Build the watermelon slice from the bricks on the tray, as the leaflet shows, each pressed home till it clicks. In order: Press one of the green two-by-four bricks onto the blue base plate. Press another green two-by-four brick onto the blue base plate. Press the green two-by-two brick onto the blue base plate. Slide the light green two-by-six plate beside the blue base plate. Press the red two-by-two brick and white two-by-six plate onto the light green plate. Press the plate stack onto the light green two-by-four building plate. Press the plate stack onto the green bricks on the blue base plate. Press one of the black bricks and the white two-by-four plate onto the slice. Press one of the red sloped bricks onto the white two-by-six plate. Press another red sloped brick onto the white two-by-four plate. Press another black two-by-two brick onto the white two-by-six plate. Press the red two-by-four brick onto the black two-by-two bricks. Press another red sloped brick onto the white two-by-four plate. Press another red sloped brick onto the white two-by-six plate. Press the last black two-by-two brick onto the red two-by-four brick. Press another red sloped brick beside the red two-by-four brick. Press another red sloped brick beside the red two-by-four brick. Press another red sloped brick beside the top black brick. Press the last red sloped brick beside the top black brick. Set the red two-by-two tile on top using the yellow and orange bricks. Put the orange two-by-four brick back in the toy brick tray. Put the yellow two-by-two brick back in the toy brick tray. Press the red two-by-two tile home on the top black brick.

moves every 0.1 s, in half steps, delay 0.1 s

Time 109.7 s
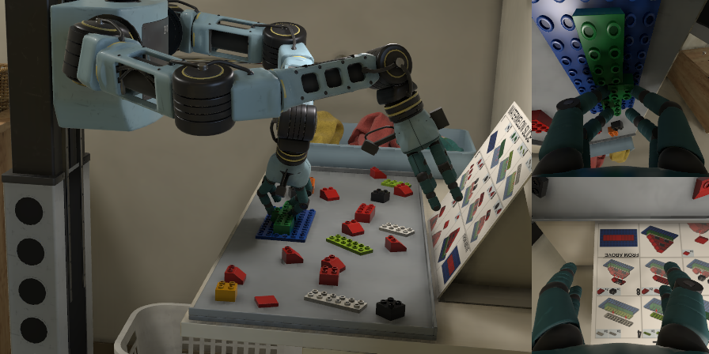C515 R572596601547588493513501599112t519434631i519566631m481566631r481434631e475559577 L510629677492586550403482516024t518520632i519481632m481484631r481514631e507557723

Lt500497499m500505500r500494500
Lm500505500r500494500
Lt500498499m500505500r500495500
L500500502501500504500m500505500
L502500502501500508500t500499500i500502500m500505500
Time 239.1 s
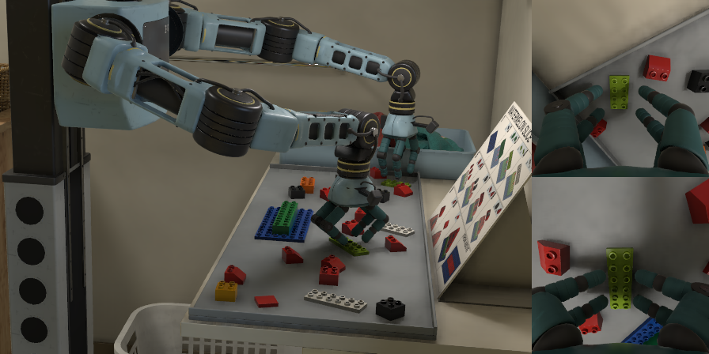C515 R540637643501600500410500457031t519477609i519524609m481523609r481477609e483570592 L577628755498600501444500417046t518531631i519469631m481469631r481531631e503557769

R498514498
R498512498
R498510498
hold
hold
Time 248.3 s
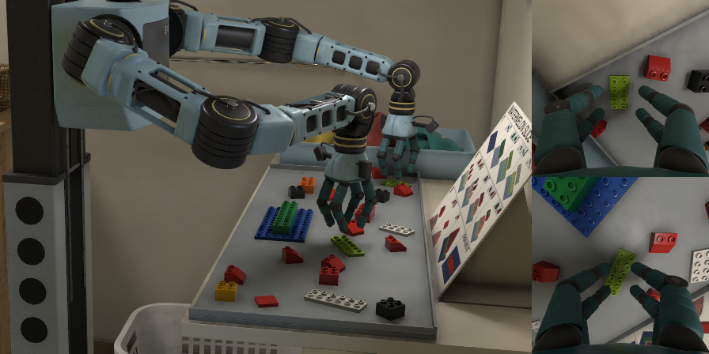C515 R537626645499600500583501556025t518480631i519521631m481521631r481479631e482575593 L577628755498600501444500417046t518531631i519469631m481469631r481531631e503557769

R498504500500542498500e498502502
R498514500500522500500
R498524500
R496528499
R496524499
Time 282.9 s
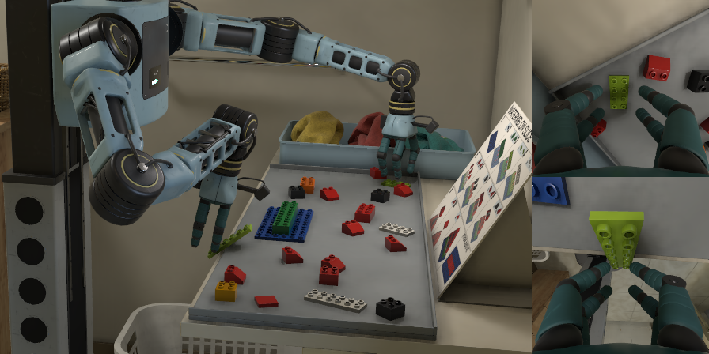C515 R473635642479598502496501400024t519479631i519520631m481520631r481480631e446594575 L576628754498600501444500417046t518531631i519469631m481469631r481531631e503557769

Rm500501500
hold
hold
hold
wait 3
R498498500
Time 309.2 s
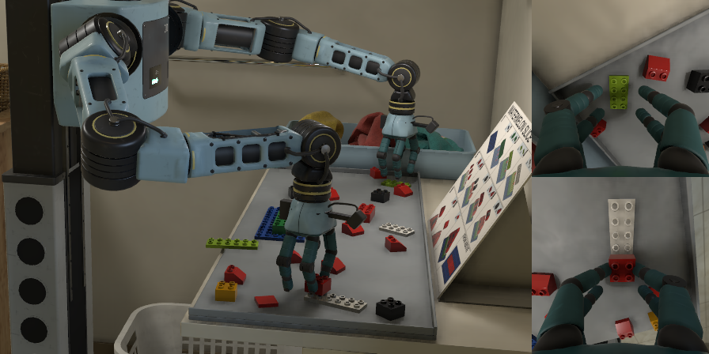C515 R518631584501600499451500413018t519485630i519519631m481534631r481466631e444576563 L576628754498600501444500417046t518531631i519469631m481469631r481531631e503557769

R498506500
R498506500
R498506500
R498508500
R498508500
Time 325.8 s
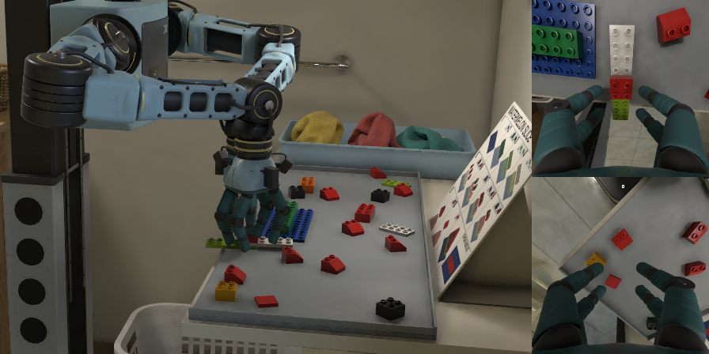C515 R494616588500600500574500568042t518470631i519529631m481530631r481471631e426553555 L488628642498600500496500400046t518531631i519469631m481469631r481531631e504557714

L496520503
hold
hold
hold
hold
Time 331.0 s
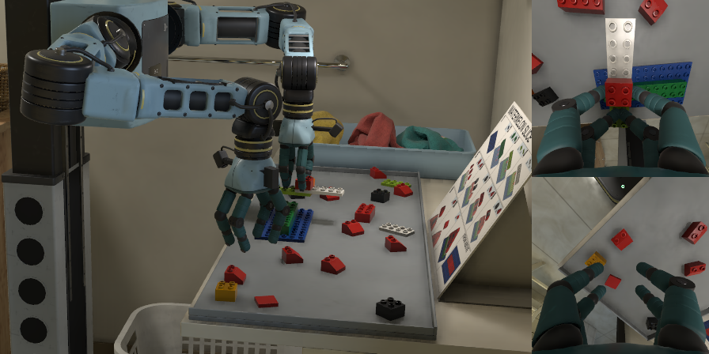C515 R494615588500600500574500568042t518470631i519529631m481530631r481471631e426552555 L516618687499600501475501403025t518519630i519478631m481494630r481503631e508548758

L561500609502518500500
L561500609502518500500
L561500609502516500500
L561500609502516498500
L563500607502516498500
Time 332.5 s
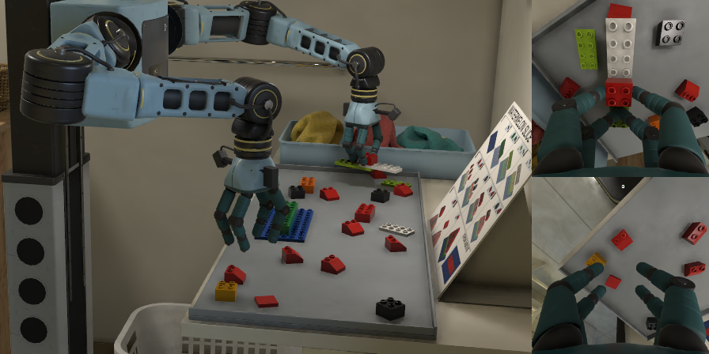C515 R494615588500600500574500568042t518470631i519529631m481530631r481471631e426552555 L556622754500600503444503417025t518519630i519478631m481494630r481503631e491550789

L528542543
L513530520
L505516507
hold
hold
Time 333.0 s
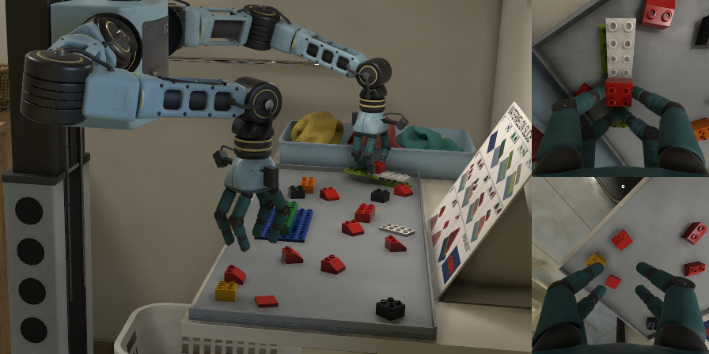C515 R494615588500600500574500568042t518470631i519529631m481530631r481471631e426553555 L561628761500600504444503417025t518519630i519478631m481494630r481503631e492552787

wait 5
L498498498
hold
hold
hold
L498500502
L499500504t501475489i499542473
L501502508
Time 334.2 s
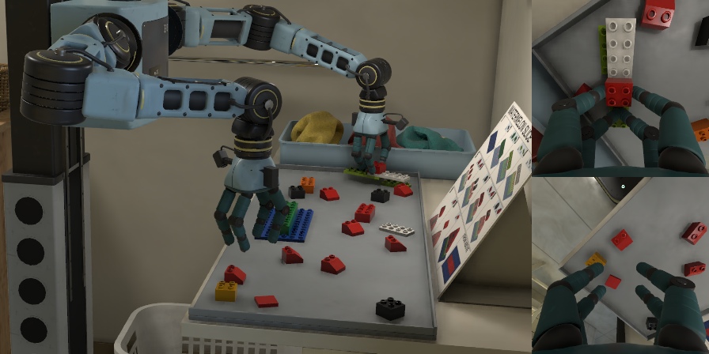C515 R494615588500600500574500568042t518470631i519529631m481530631r481471631e426553555 L561628761501600504444504417025t518519630i519478631m481494630r481503631e492552787

L504504512498500500500
L504506514
L504508514498498500500
L503506510
L501506504
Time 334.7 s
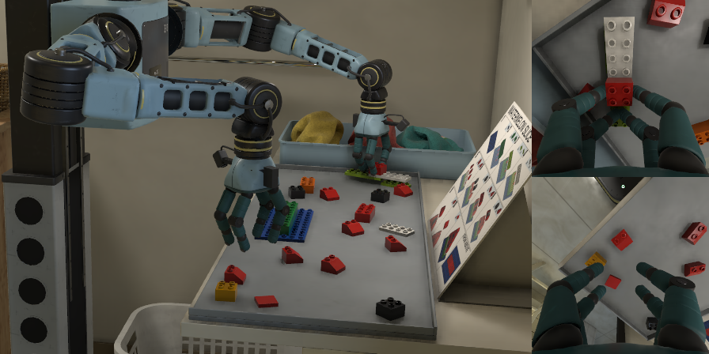C515 R494615588500600500574500568042t518470631i519529631m481530631r481471631e426553555 L562629763500600503444503417025t519519630i519478630m481494630r481503631e492553787

L500502502500500500500
L498500500
hold
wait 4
L498500502498502502500
L501500504499506504500
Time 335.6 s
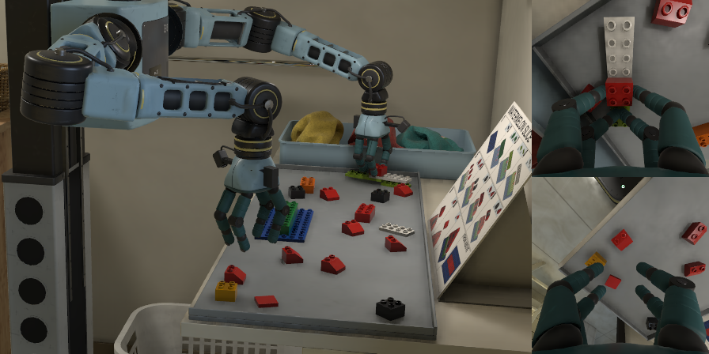C515 R494615588500600500574500568042t518470631i519529631m481530631r481471631e426553555 L562630764500600503444502417025t519519630i519478630m481494630r481503631e492553786

L501500504499506504500
hold
hold
hold
hold
hold
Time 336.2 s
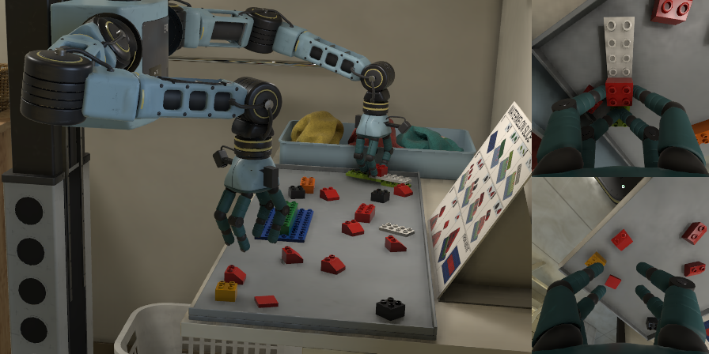C515 R494615588500600500574500568042t518470631i519529631m481530631r481471631e426553555 L563630764498600502442501419025t519519630i519478630m481494630r481503631e493554785

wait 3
L498500502
L498502502
hold
L496502501
L496504501
hold
L498504500
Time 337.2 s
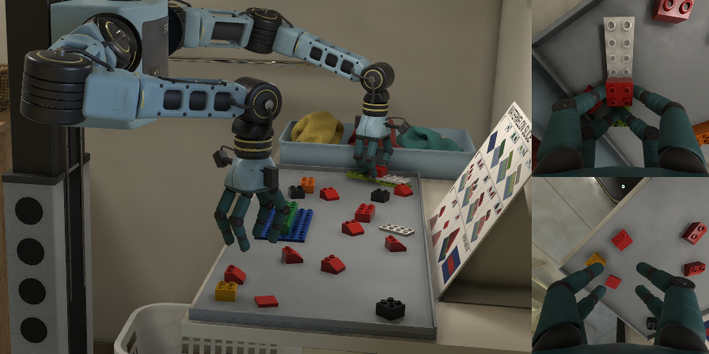C515 R494615588500600500574500568042t518470631i519529631m481530631r481471631e426553555 L562631764498600502442501419025t519519630i519478630m481494630r481503631e493554785

hold
L498504500
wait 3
Lt499474488i501541473
Li501541473
Li501541473
Li501541474
Li501541474
Li501541474
Li501541474
L498504500i501541474
Li501541474
Li501541474
L498502500i501541474
L498498500i501541474
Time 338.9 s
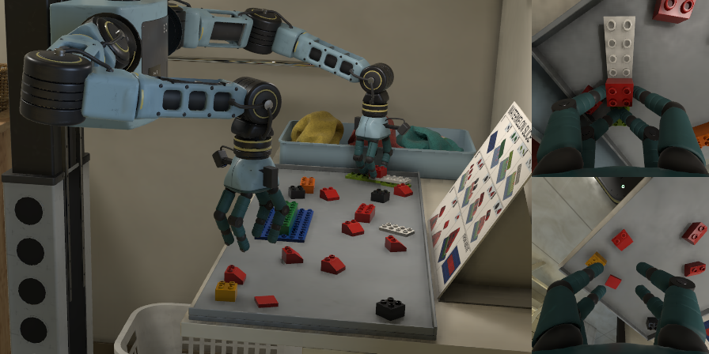C515 R494615588500600500574500568042t518470631i519529631m481530631r481471631e426553555 L562632764499600502442501418025t518519630i519479630m481494630r481503631e493554785

L498496500i501541474
L500496500i501541473
Li501541473
L500496498i501541473
L500498498i501541474
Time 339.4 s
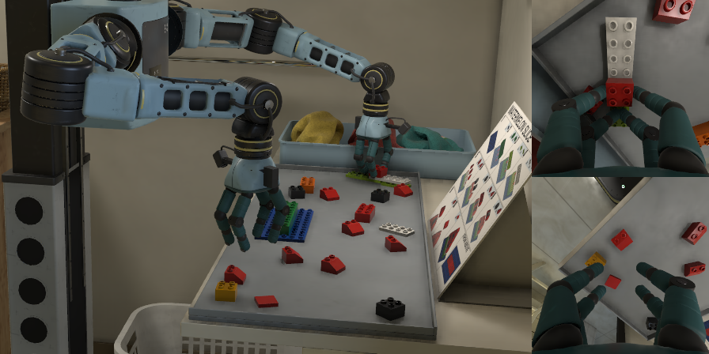C515 R494615588500600500574500568042t518470631i519529631m481530631r481471631e426553555 L563631764498600502442501419025t518519630i519479630m481494630r481503631e493554785

Li501541474
L498502500i501541473
L498504500i501541473
L498504500i501541473
L498506500i501541474
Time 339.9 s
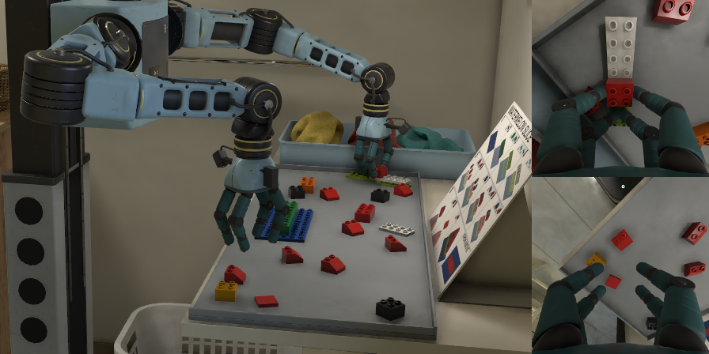C515 R494615588500600500574500568042t518470631i519529631m481530631r481471631e426553555 L563631764498600502442501419025t518519630i519479630m481494630r481503631e494554785

Li501541474
Li501541474
Li501541474
Li501541474
Li501541474
Li501541474
Li501541474
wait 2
L498504500502500502500
hold
L498502498503500504500
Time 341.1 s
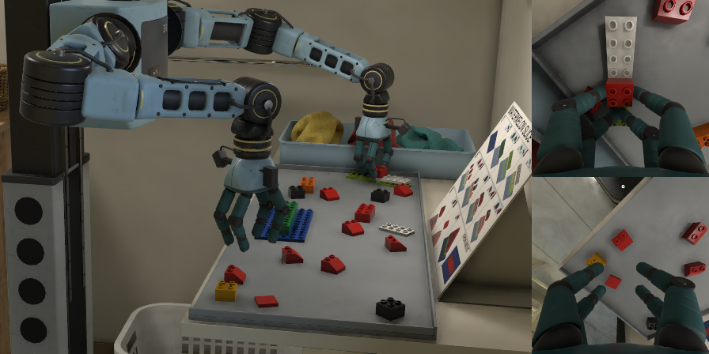C515 R494615588500600500574500568042t518470631i519529631m481530631r481471631e426553555 L563632764498600502442501418025t518519630i519479630m481494630r481503631e494554785

hold
L498504498503500504500
hold
L498504498503502504500
hold
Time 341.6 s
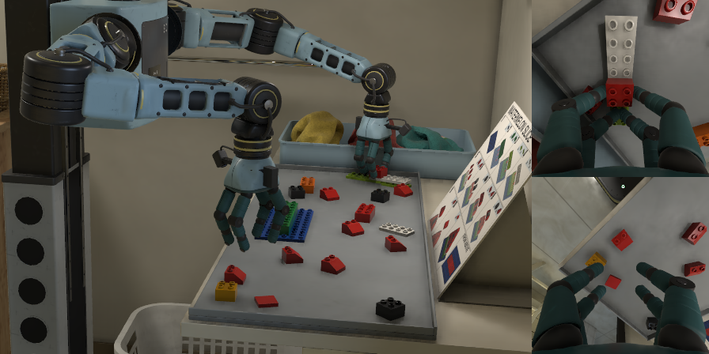C515 R494615588500600500574500568042t518470631i519529631m481530631r481471631e426553555 L563631764497600504443501418025t518519630i519479630m481494630r481503631e494554784

L498504500
hold
L498504500500500502500
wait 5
L498504502
L500504502
hold
L501504504
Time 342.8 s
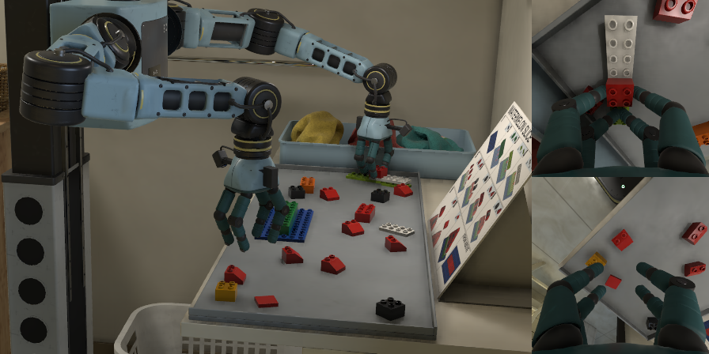C515 R494615588500600500574500568042t518470631i519529631m481530631r481471631e426553555 L563631764496600504442501419025t518519630i519479630m481494630r481503631e495554783

hold
hold
L501504504
hold
hold
hold
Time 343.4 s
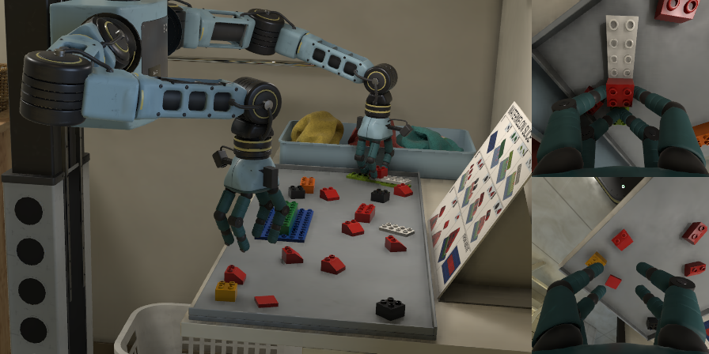C515 R494615588500600500574500568042t518470631i519529631m481530631r481471631e426553555 L563632764496600504442501419025t518520630i519479630m481494630r481503631e495555783

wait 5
L500504500500498502500
hold
L498504500500496500500
L498506500
L498506500502496500500
hold
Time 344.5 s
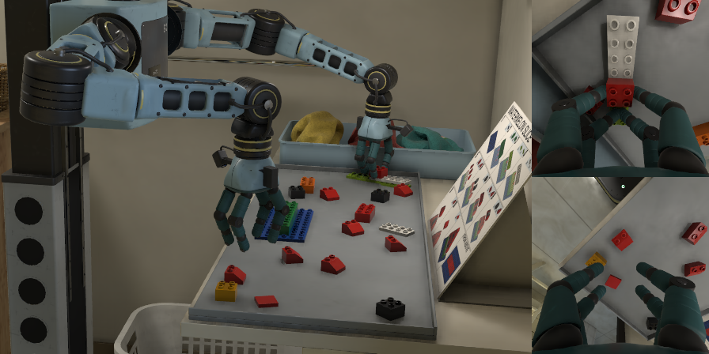C515 R494615588500600500573500568042t518470631i519529631m481530631r481471631e426553555 L563632764496600504443501418025t518520630i519479630m481494630r481503631e495555783

L498506500500496502500
hold
L498506500
hold
hold
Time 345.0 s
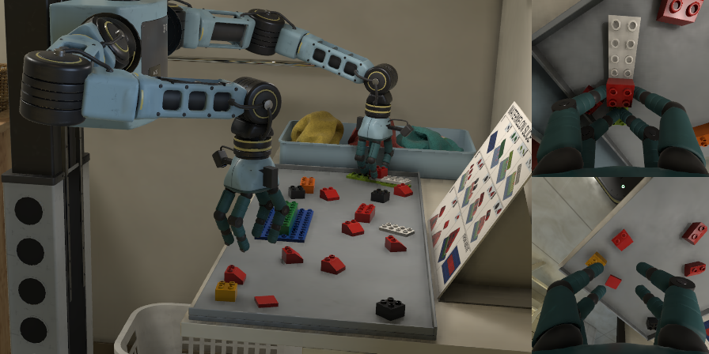C515 R494615588500600500574500568042t518470631i519529631m481530631r481471631e426553555 L563632764495600504445501417025t518520630i519479630m481494630r481504631e495555783

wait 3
L498504500t501486496i500523490m500521488r500478487
L498502500t500501500i500501500m500499500r500499500
Lt500502500i500498500m500498500r500502500
L498500500t500504500i500496500m500496500r500504500
Lt500510500i500490500m500485500r500516499
Lt501514500i500486500m500481500r500523499
L496494501t501508500i500491500m500482500
L498492500t501500501i500499501r500513500
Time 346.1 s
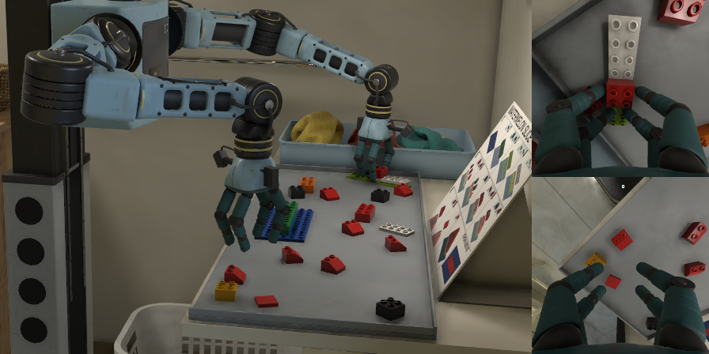C515 R494615588500600500574500568042t518470631i519529631m481530631r481471631e426553555 L563632764495600504445500417044t518530631i519470630m481482631r481516631e495555783

L498488500500502498500i500505501
L498484502497504496500t500496500
L502480500495508495500
L510480497493508495500
L519484487
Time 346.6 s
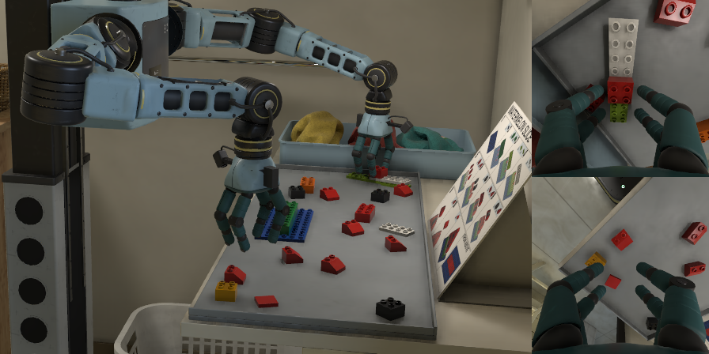C515 R494615588500600500574500568042t518470631i519529631m481530631r481471631e426553555 L563629764497600503443501418043t519529631i519470631m481471631r481528631e494554784

L526492480497504496500
L529496476
L531498476
L531498476500500500500
L533498475
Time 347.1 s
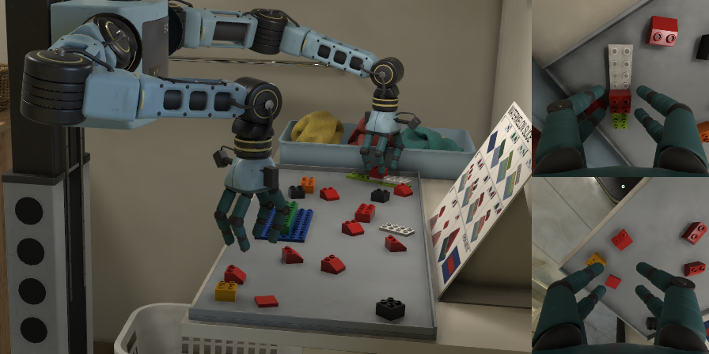C515 R494615588500600500574500568042t518470631i519529631m481530631r481471631e426553555 L568628761498600501441500419042t518529631i519471631m481471631r481528631e497554780

L533500475
L531500476
L526500480
L518498485
L509498491
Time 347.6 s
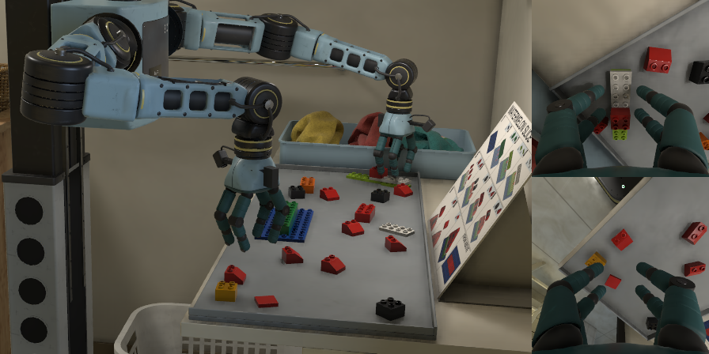C515 R494615588500600500574500568042t518470631i519529631m481530631r481471631e426553555 L576628756498600501441499419042t518529631i519471631m481471631r481528631e503556770

hold
hold
hold
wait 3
L498500502t500489500i500512500m500512500r500488500
hold
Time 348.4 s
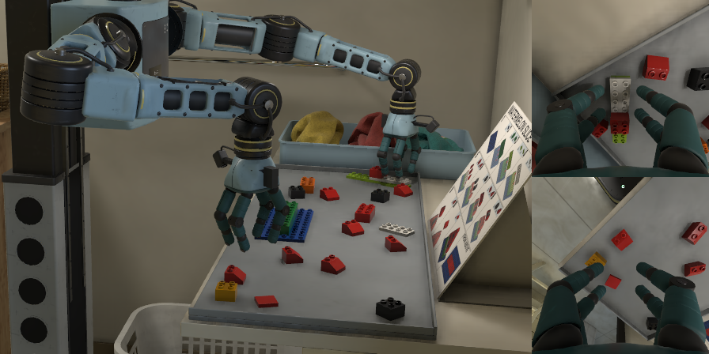C515 R494615588500600500574500568042t518470631i519529631m481530631r481471631e426553555 L577628754498600501441500419041t518529631i519471631m481471631r481528631e504556768

Lt500489500i500513500m500512500r500488500
L498502500t500492500i500509500m500509500r500492500
L498506500t500493498i500512496m500511496r500488496
L498510500t500497500i500505500m500504500r500495500
L498510500t500496498i500509497m500508497r500492497
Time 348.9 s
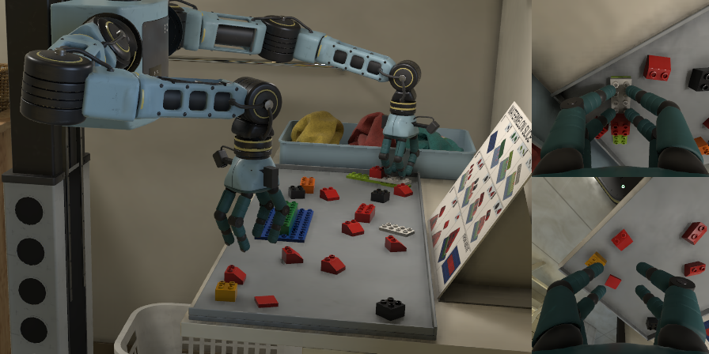C515 R494615588500600500574500568042t518470631i519529631m481530631r481471631e426553555 L577629755498600501441500419009t518513630i519488630m481488630r481512630e504556768

L498510500t500487494i500520489m500520490r500480490
L498510502t500498500i500504499m500503499r500496499
L498510502t500491497i500514493m500514494r500485493
L496510501t500503502i500498502m500498502r500501501
L496512501t500493497i500510495m500512495r500488494
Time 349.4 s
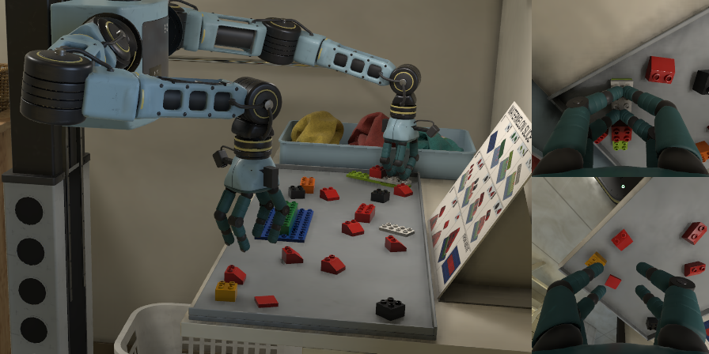C515 R494615588500600500574500568042t518470631i519529631m481530631r481471631e426553555 L577631755498600501441500419000t518508629i519498627m481494628r481504628e504558766

L496514501t500502502i500491504m500495503r500507503
L498516502
L499518504t500502502r500506503
L499520504
L499524504m500497501
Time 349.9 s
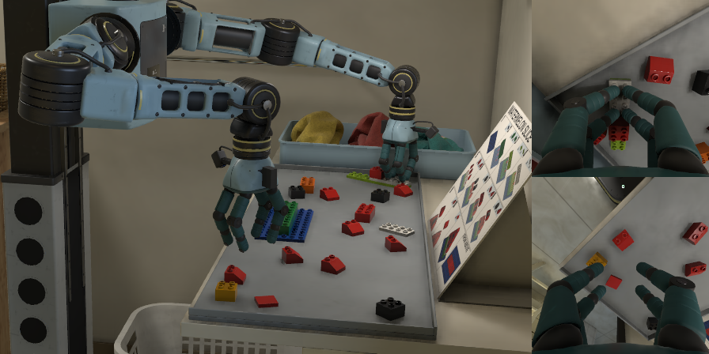C515 R494615588500600500574500568042t518470631i519529631m481530631r481471631e426553555 L577631754499600501441500419004t518511631i519491630m481491630r481511631e504558766

L499526504i500498501
hold
Li500498502
hold
Li500497503
hold
Lr500500501
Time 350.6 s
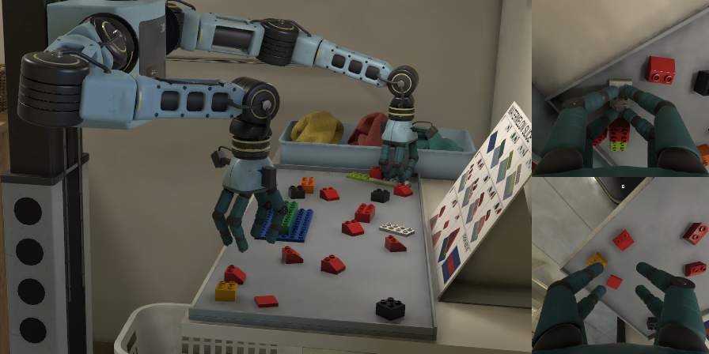C515 R494615588500600500574500568042t518470631i519529631m481530631r481471631e426553555 L577631754500600500441500419005t518512631i519491630m481489631r481511631e504559766

Li500496504
Lm500498501
Li500495504
Lt501498500
L498522502i500494504
L498514502t501498499
L498506502i500493504
L498498502t500498499
L498492502i500492504m500501500
L498486502r500499499
